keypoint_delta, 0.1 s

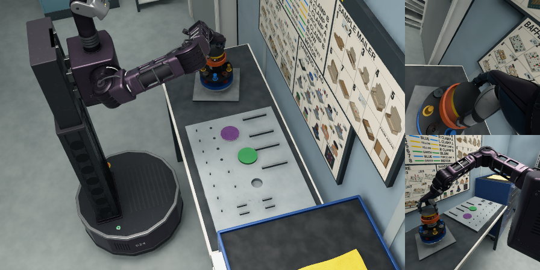R -41 1370 1529, 0 100 1, 64 -1 77, 68, tips 13 -1 105, 21 79 105, 6 80 105, -8 34 49, -18 33 45. Base. Camera 1577, -5 78 62, 100 7 0

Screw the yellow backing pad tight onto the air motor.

R501499500509501511490501488t501535497i498481500m499483498r500501499l500501499 B500500500
